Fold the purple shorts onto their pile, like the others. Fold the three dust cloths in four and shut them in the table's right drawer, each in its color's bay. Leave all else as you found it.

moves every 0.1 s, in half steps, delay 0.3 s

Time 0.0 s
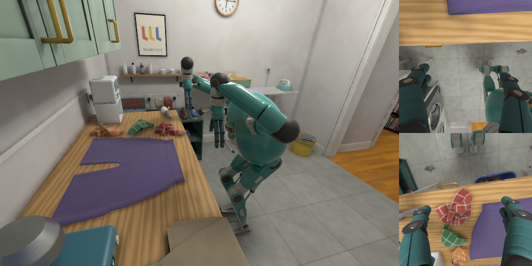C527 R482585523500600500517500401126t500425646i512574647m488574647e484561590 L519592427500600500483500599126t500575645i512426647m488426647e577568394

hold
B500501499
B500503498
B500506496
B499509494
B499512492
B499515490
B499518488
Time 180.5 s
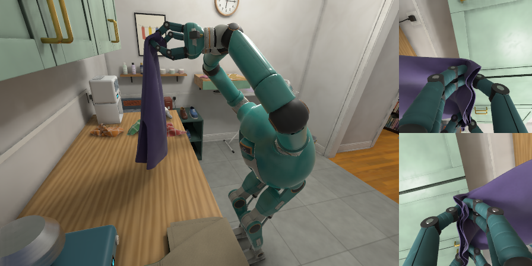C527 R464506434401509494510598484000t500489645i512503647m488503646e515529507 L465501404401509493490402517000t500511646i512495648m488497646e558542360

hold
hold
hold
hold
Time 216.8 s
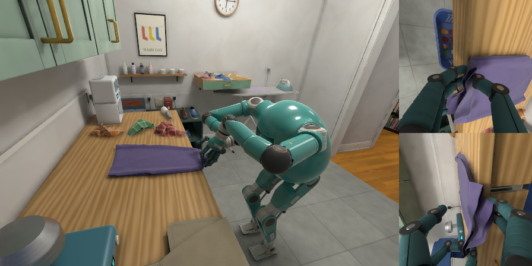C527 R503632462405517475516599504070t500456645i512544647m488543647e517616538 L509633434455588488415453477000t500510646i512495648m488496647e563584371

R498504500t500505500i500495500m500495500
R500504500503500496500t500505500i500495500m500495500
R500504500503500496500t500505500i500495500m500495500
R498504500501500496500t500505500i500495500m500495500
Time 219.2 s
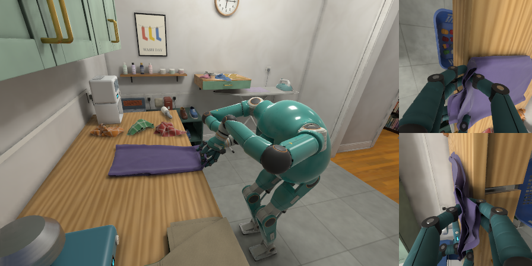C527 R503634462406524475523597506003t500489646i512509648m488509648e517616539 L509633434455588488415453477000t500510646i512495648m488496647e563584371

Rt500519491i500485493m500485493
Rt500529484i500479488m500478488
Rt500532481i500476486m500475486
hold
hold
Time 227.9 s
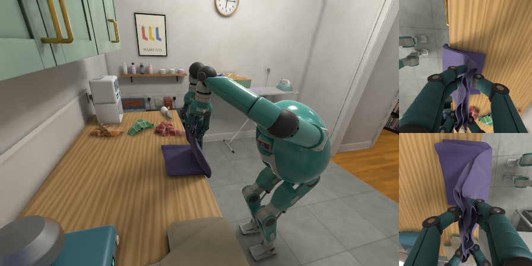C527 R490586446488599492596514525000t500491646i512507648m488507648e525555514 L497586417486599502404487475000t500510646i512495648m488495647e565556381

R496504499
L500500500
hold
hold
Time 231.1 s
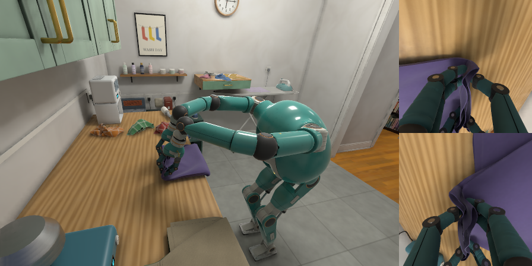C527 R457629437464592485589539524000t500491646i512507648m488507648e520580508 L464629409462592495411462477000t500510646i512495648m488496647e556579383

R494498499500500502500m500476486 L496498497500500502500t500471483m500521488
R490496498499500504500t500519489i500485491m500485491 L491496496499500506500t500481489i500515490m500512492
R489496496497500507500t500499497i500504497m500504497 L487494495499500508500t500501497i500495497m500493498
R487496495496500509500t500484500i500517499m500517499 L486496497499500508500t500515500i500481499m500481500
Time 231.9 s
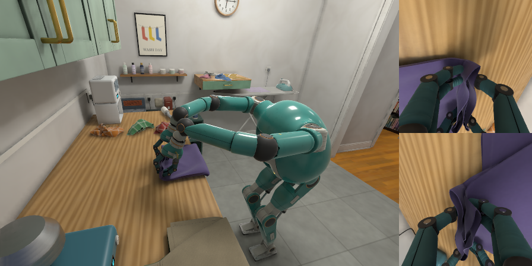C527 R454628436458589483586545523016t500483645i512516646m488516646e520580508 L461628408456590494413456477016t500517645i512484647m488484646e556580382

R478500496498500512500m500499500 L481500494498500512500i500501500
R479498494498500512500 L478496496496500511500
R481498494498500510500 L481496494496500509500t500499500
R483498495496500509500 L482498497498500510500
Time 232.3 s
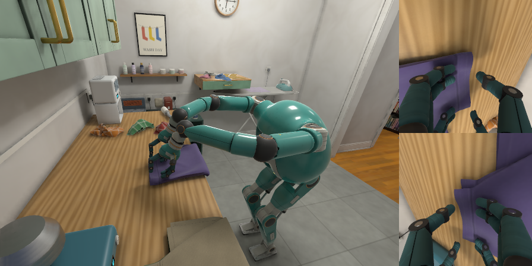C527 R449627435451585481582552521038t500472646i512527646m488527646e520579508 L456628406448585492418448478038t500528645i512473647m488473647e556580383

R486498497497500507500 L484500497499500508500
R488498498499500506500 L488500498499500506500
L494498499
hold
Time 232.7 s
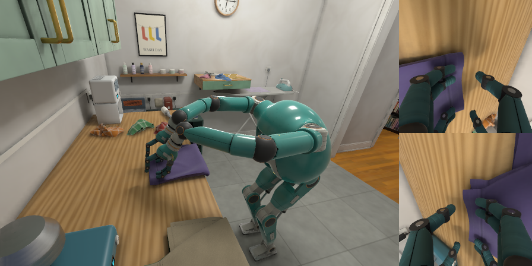C527 R445627434445581479578559520036t500473646i512526646m488526646e520580507 L452627405442581490422441479036t500527645i512474647m488474647e555581383

hold
hold
R506478503t500496500i500504500m500504500 L506480499t500504500i500496500m500496500
R513456509500500502500t500487500i500513500m500513500 L512460500498498502500t500513500i500488500m500487500e509468494
R520444514501502504500t500486500i500514500m500514500 L520448504t500514500i500486500m500486500e512464490
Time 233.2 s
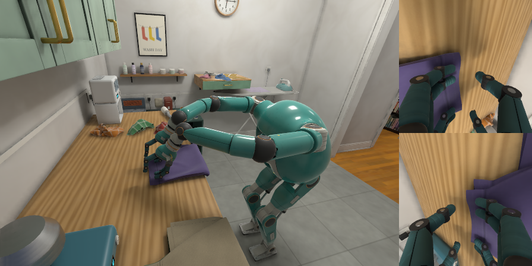C527 R444627434443580479577560520036t500473646i512526646m488526646e520580507 L451627405441580490423440479036t500527645i512474647m488474647e555581383

R525446519i500511500 L528448505498498502500
R534456527502502502500 L537456507498498502500t500505500
R544462535501502504500 L545460511497498504500
R556470549501502504500e496460577 L562470518495500503500
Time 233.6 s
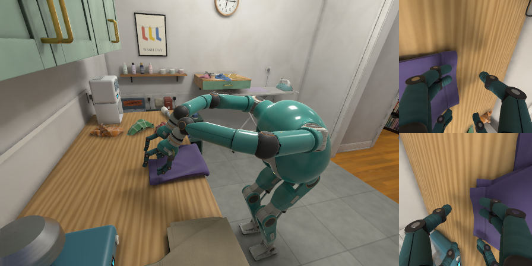C527 R446619435442579480576562520056t500462646i512536647m488536647e519575511 L453619405440579488424439479056t500537646i512464647m488464647e557576382

R564472561501502506500e500456586 L575470522495498505500m500499500
R573480567501502506500 L583478526497498506500
R574488569501502504500 L586486529497498504500
R573494567501502504500 L584494530497498506500
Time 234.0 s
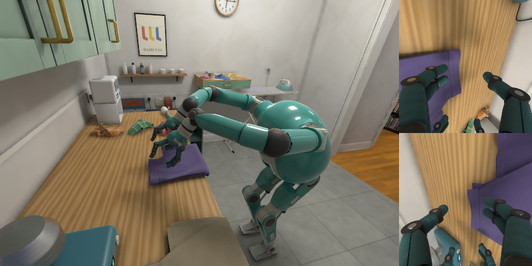C527 R456610443439577481574564519065t500458646i512541646m488540646e518567524 L463611408438577486425436480065t500542645i512459647m488460647e563571376

R568498562499500506500 L580498531497500506500
R564504559499500508500 L574502530497500506500e521488486
R561506556499500508500 L568504529499500508500e516490491
R555506551499500506500 L564508528499500506500e511492494
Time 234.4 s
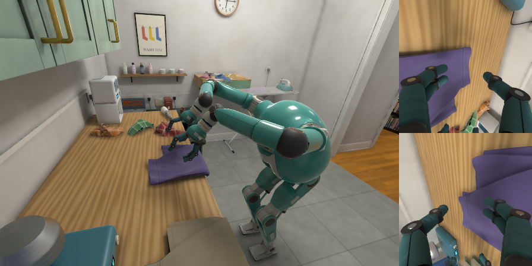C527 R472607458434573482571568518065t500458646i512541646m488540646e519561543 L482607414434573483429432481066t500542646i512459647m488459647e571567368

R548508546499500504500 L558510525499500504500
R544512539499500504500 L549510521499500504500
R535510531499502504500 L537510519499500504500
R519506516 L520508510
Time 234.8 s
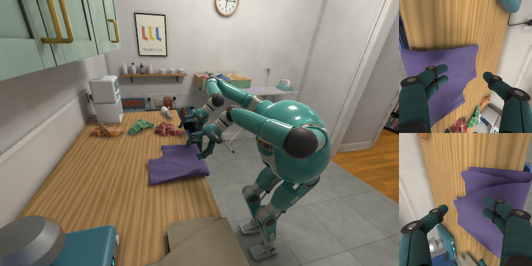C527 R485607471430569481566573517065t500458646i512541646m488540646e522560556 L498608420430569482433428482066t500542646i512459647m488459647e575564365

hold
L500500500
R500500500
hold
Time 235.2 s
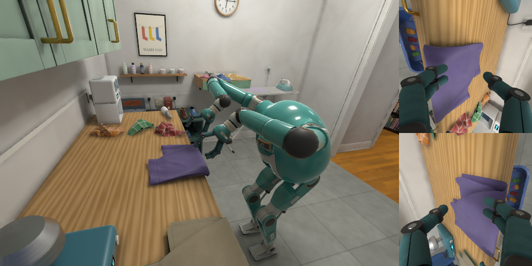C527 R493609477428566480564575516065t500458646i512541646m488540646e524560562 L506609424428567481435426483066t500542646i512459647m488459647e575565365

hold
R506506499 L508506500500498500500
R514514501500504498500 L517514497500496500500
R520520502502506498500 L523520498500494498500
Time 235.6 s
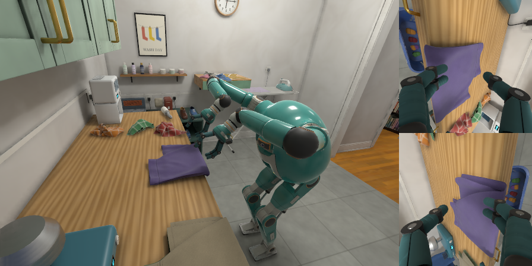C527 R493609477428567481565575516065t500458646i512541646m488540646e524560562 L506609424428567481435426483066t500542646i512459647m488459647e575565365

R522524502502506498500e495498483 L525522497498494498500
R522528500500506498500 L525524499498494498500
R520530500500506498500 L523528498501494496500e495502505
R515534497500506498500 L518532499500494498500
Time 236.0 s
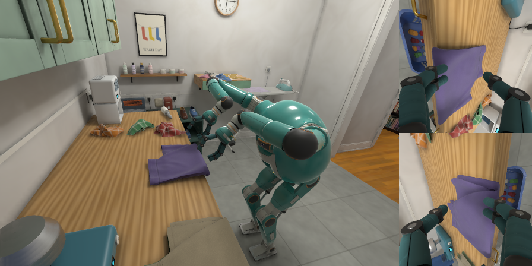C527 R496612477428567483566574515065t500458646i512541646m488540646e523561560 L510613424429568479435426480066t500542646i512459647m488459647e575565365

R513538496502508500500 L513536498500492500500
R509548496501506506500 L509548498497492504500
R507552495498504510500 L506552499496494509500
R507550495498504510500 L506554499496496511500
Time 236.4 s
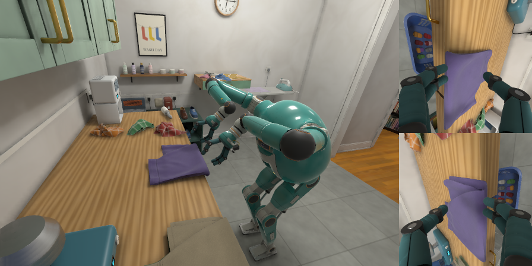C527 R500619477428568487567573512065t500458646i512541646m488540646e521562555 L514619423431568475435427478066t500542646i512459647m488459647e573567366

R505544493498506510500 L504548499496496511500
R503534494498504512500 L502536498496496511500e482524511
R498524498499502514500 L500524498496498511500
R494516499499502514500 L494516497494498511500
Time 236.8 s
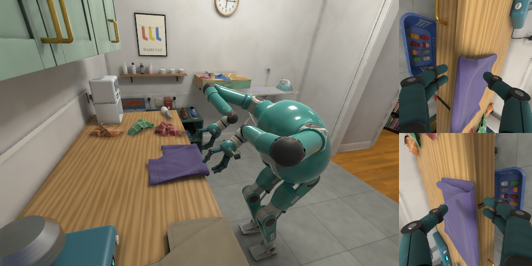C527 R502630476423563489562578509065t500458646i512541646m488540646e517569548 L516630423428563471441422477066t500542646i512459647m488459647e568574368

R488512498497500514500 L491512496494500511500
R484508499498500512500 L487508493496500511500
R484504497498500510500 L485506495496500511500
R486504497500500510500 L485504495496500509500
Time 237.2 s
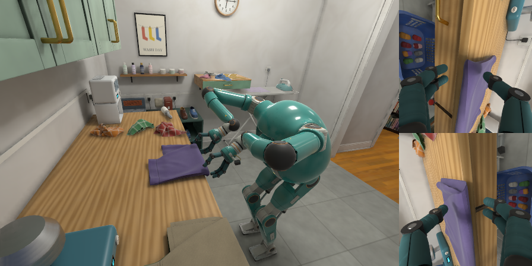C527 R501635475417555490554584507065t500458646i512541646m488540646e515574542 L515635422424555467449417479066t500542646i512459647m488459647e565579370

R488502500500500508500 L489504494497500507500
R492500500499500504500 L493502497
L498500500500500502500
hold
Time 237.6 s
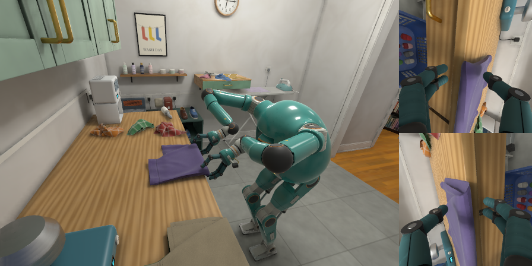C527 R497636475413548490547588506065t500458646i512541646m488540646e515577540 L512636421419548466455412482066t500542646i512459647m488459647e564582371

hold
R500502500499500504500t500504500i500496500m500496500 L500500500500500502500t500496500i500504500m500504500
R500502500499500506500t500505500i500495500m500495500 L500500502499500504500t500495500i500505500m500505500
R500502498499500506500t500505500i500495500m500495500 L498500502497500506500t500495500i500505500m500505500e492494511
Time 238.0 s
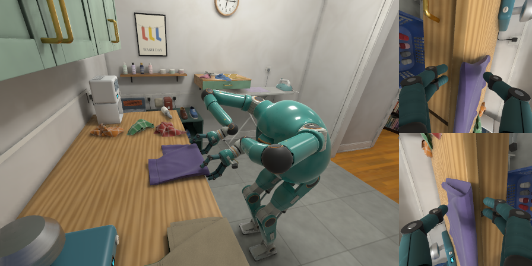C527 R497636475412547489547588506065t500458646i512541646m488540646e515577541 L511636421419547465457412482066t500542646i512459647m488459647e564583371

R500500498499500506500t500505500i500495500m500495500 L498498502497500506500t500495500i500505500m500505500e491488513
R500500498499500506500t500505500i500495500m500495500 L498498502499500506500t500495500i500505500m500505500e494490511
R500502498499500506500t500505500i500495500m500495500 L500498502499500506500t500495500i500505500m500505500e495492507
R500502500t500505500i500495500m500495500 Lt500495500i500505500m500505500e494492509
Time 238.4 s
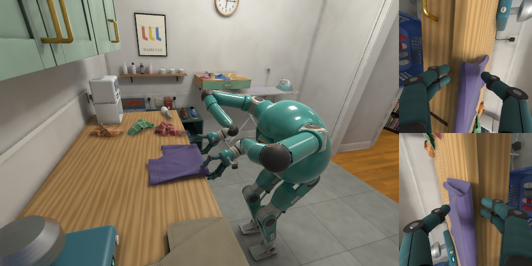C527 R497636475411543489543590505056t500463646i512536647m488536646e515578540 L511636421417544465460410483056t500537646i512464647m488464647e563583372

Rt500505500i500495500m500495500 Lt500495500i500505500m500505500
Rt500505500i500495500m500495500 Lt500495500i500505500m500505500
Rt500506500i500495500m500495500 Lt500495500i500505500m500505500
Rt500506500i500495500m500495500 Lt500495500i500505500m500505500
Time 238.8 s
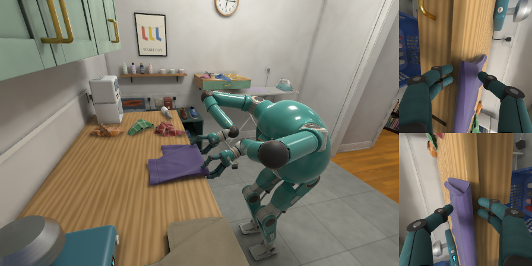C527 R497637475409541489540591505044t500469646i512531647m488530647e514579538 L511636421416541464462409484045t500531646i512470647m488469647e562581374

Rt500506500i500495500m500495500 Lt500495500i500505500m500505500
Rt500506500i500495500m500495500 Lt500495500i500505500m500505500
Rt500506500i500495500m500495500 Lt500495500i500505500m500505500
Rt500506500i500495500m500495500 Lt500495500i500505500m500505500
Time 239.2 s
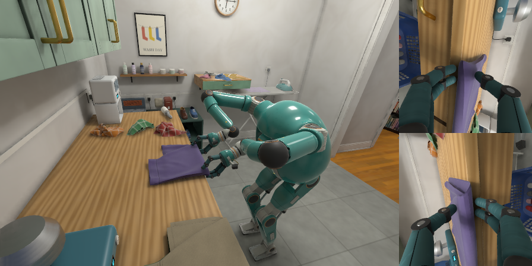C527 R497636475409540489540591505030t500477646i512524647m488524647e514579538 L511636421416541464462409484031t500524646i512476647m488476647e561580374

Rt500506500i500495500m500495500 Lt500495500i500505500m500505500
Rt500506500i500495500m500495500 Lt500495500i500505500m500505500
Rt500506500i500495500m500495500 Lt500495500i500506500m500505500
Rt500506500i500495500m500494500 Lt500494500i500506500m500506500
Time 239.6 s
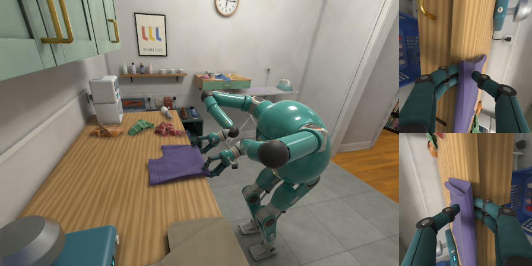C527 R497636475409540489540591505019t500483646i512519647m488519647e514579538 L511636421416541464462409484021t500519646i512481647m488481647e561580374

Rt500507499i500494499m500494499 Lt500494500i500506500m500506500
Rt500507499i500494499m500493499 Lt500494499i500506499m500507499
Rt500503499i500493499m500492499 Lt500493499i500507499m500508499
Lt500493499i500507499m500509498
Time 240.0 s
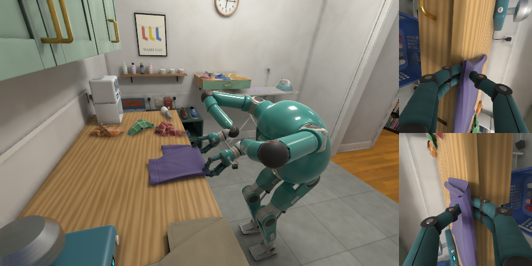C527 R497636475409541489540591505011t500488647i512516647m488517648e514579538 L511636421416541464462409484012t500514646i512487647m488484648e561581374

Ri500492499m500491499 Lt500498499i500507499m500509498
Ri500492499m500490498 Li500503498m500510498
Ri500491499m500490498 L494500497500500502500
Ri500495498m500489498 Lm500510498
L494498497m500510498
Rm500488497 Li500502499m500511498
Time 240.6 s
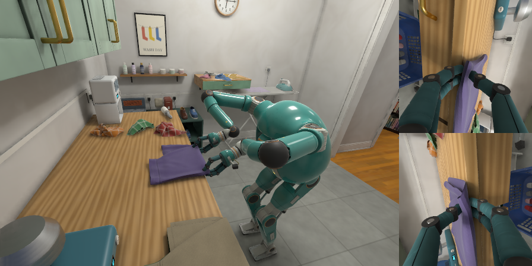C527 R497636475410541489541591505008t500488647i512512649m488515649e514579538 L511636421416541465462409484009t500513647i512489648m488486649e561581374

Rm500487497
R494498499500502502500 Lm500512497
R494494499m500486496e501490496 L494492497t500487494i500510496m500515493
R496488501t500514494i500488495m500484493 L494488497t500477488i500518492m500523488e499480506
R496486501t500524488i500480491m500476488 L496486497t500470482i500524488m500529484e498472510
R496488501t500530481i500474486m500471484 L500490500m500526486e499478508
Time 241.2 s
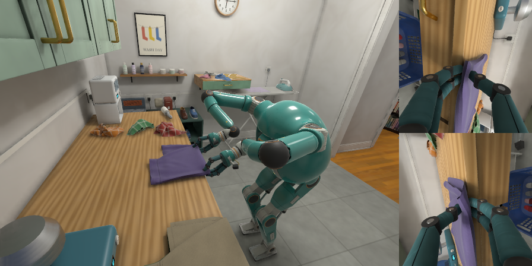C527 R498636475410541489541591506008t500488647i512512648m488513650e515579538 L512636421416541465462409484008t500513647i512488647m488488650e562580374

R500488500i500475487 L500488500t500476487i500519491m500522489
R500490500t500525486i500479490m500478489 L500490500t500482491i500514494m500517492
Rt500519491i500484493m500482492 L500496500t500485494i500511496m500514494
R500498500t500516493i500487495m500485494
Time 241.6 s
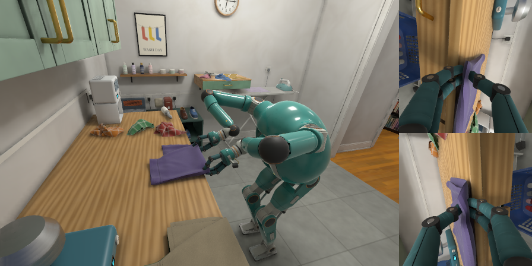C527 R497634475409541489540591505003t500489646i512510648m488509648e515577538 L511634421416541465462409484004t500511646i512489647m488491648e561576375

Rm500485493 Lt500485493
hold
hold
Ri500486494
hold
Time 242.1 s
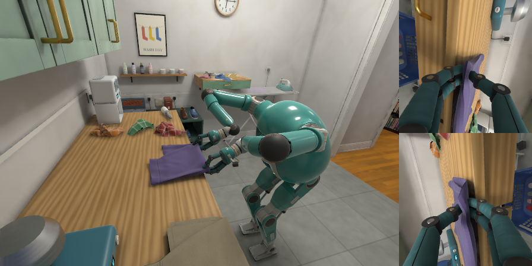C527 R497632475409540489540592505004t500489646i512511648m488509648e515576538 L511632421416541465463409484005t500512646i512489647m488491648e562575375

hold
R496490499500500498500 L496488497
R492478499 L493476497500500498500
R492472499500500498500 L493472497501500496500
R492472499500500498500 L493474497
R490474498500500498500 L491472496500500498500
R490474498500500498500 L491474496
